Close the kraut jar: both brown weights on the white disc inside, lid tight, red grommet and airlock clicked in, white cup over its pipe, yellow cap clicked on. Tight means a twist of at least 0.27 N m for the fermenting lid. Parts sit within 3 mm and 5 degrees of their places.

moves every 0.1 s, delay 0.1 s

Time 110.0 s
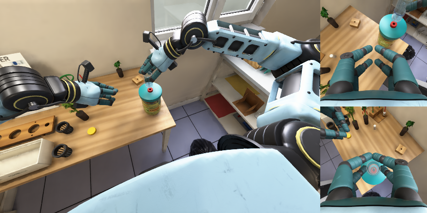C558 R487574335433573514520500598000t519490627i519504625m481522631r481478631e597546310 L454582315535574557585499448003t519510632i519490631m481490631r481510631e379546232

R501510499
R500510499
R500509499
hold
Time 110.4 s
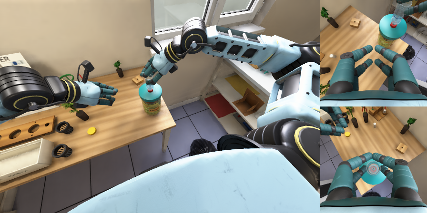C558 R487578335434574513520500598000t519490627i519504625m481522631r481478631e597547309 L454582315535574557585499448003t519510632i519490631m481490631r481510631e379546232

hold
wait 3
Rt500500499i500499500m500480492r500521492
Rt500493502i500509503m500489496r500511496
R500498498501499500500t500483504i500521506m500503500r500498500
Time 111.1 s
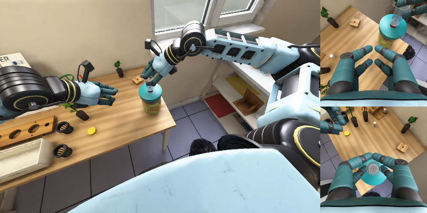C558 R487579336434574513520500598000t519490627i519504625m481522631r481478631e597548309 L454582315535574557585499448003t519510632i519490631m481490631r481510631e379546232

Rt500480504i500526506m500509500r500491500
R500497499m500510500r500491500
R501497499500500500500r500492500
R500493499m500503500r500496500
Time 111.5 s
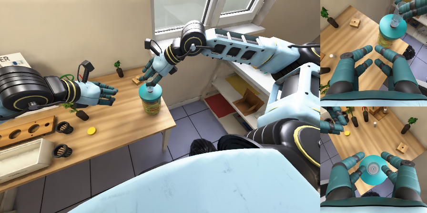C558 R487578335434573513519499598043t519470631i519529631m481531631r481469631e597548309 L454582315535574557585499448003t519510632i519490631m481490631r481510631e379546232

R500489499499501500500t500499500r500499500
R500486499
R500486499i500501500
R501489498
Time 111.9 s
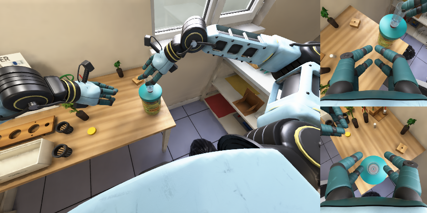C558 R487575335434574513520500598046t519469631i519531631m481532631r481468631e597547310 L454582315535574557585499448003t519510632i519490631m481490631r481510631e379546232

hold
hold
R500499499
hold
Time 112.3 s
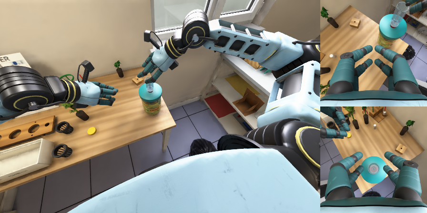C558 R487573335434574513520500598046t519469631i519531631m481532631r481468631e597546310 L454582315535574557585499448003t519510632i519490631m481490631r481510631e379546232

hold
R500500499
hold
R500501499
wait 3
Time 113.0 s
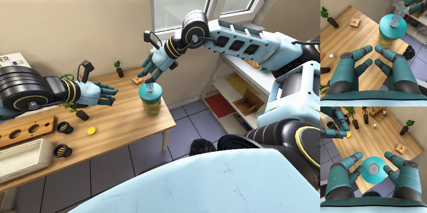C558 R487574335434574513520500598046t519469631i519531631m481532631r481468631e597546310 L454582315535574557585499448003t519510632i519490631m481490631r481510631e379546232

R502500499t500506500i500494500m500494500r500506500
R503500498t500512500i500488500m500488500r500512500
R503500498r500512500
Rt500505499i500490498m500491498r500509498
R501501499t500502500i500497500m500497500r500503500
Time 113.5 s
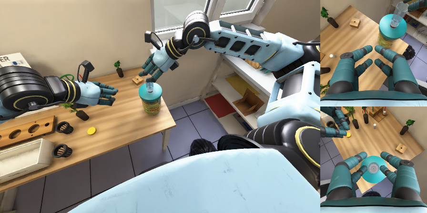C558 R488574335434574513520500598024t519480631i519520631m481521631r481479631e597546309 L454582315535574557585499448003t519510632i519490631m481490631r481510631e379546232

R500502499t500506498i500490497m500491497r500509497
R500504499t500514495i500481492m500481493r500519493
R500505499t500502500i500496500m500497500r500503500
R500505499t500495503i500507503m500506503r500494503
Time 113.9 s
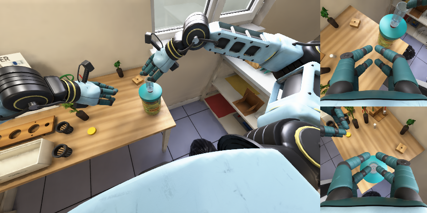C558 R488575335434574513520500598002t519489628i519507627m481508627r481492627e598547309 L454582315535574557585499448003t519510632i519490631m481490631r481510631e379546232

R500504499t500492503
R500504499i500508502
R500505499m500507502r500493502
R500504499500500500500m500508502r500492502
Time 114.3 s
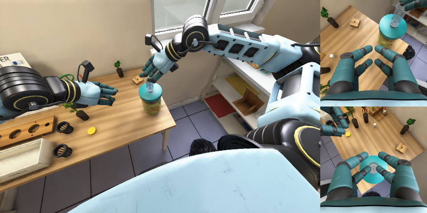C558 R488576336433573514520500598021t519481631i519518631m481513629r481486629e598547309 L454582315535574557585499448003t519510632i519490631m481490631r481510631e379546232

Rm500509502r500491502 L501500500
R501501499500500500500m500510503r500490503
R501499499m500512503r500488503
R501496499m500513503r500487503
R501493499m500514503r500487503
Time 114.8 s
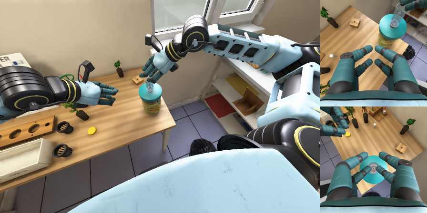C558 R488576336433573514520500598022t519481631i519519631m481514629r481485630e598547309 L454582316535574557585499448003t519510632i519490631m481490631r481510631e379546232

R501491498m500506502r500491502
R500489498m500497500r500501500
R500491498m500494499r500505499
Rr500506499
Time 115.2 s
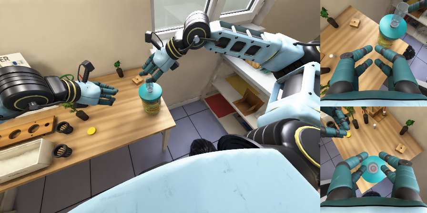C558 R488573335433573514520500598022t519481631i519519631m481523632r481476632e597546309 L454582315535574557585499448003t519510632i519490631m481490631r481510631e379546232

hold
hold
hold
R501503499
R501506498
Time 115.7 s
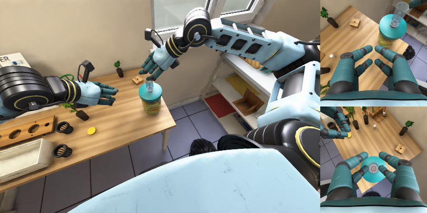C558 R488572335433573514520500598022t519481631i519519631m481520631r481480631e597546309 L454582315535574557585499448003t519510632i519490631m481490631r481510631e379546232

R501507498
R500506499
R500505499
R500506499
